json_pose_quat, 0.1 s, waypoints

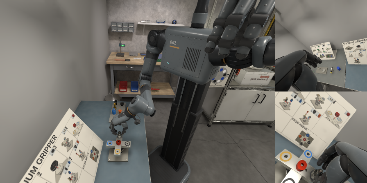R 452 -110 112, 0 1 -100, 73 -68 0, 25, tips 16 26 123, 25 66 124, 6 68 124, -13 40 64. L 435 257 659, 0 0 -100, -100 0 0, 96, tips 17 13 122, 29 -106 123, 6 -107 125, -18 -107 121. Base. Camera 743 333 700, -59 -62 -51, -74 67 4
{"right": {"position": [0.452, -0.110, 0.112], "rotation": [0.002, -0.918, -0.397, -0.001], "gripper": 0.025, "thumb": [0.016, 0.026, 0.123], "index": [0.025, 0.066, 0.124], "middle": [0.006, 0.068, 0.124], "ring": [-0.013, 0.040, 0.064]}, "left": {"position": [0.435, 0.257, 0.659], "rotation": [0.000, 0.707, -0.707, 0.000], "gripper": 0.096, "thumb": [0.017, 0.013, 0.122], "index": [0.029, -0.106, 0.123], "middle": [0.006, -0.107, 0.125], "ring": [-0.018, -0.107, 0.121]}, "base": [0.000, 0.000, 0.000]}

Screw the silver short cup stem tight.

{"right": {"position": [0.452, -0.111, 0.111], "rotation": [0.002, -0.896, -0.445, -0.001], "gripper": 0.024, "index": [0.026, 0.067, 0.124], "middle": [0.006, 0.067, 0.125], "ring": [-0.013, 0.040, 0.066]}, "left": {"position": [0.434, 0.257, 0.659]}}
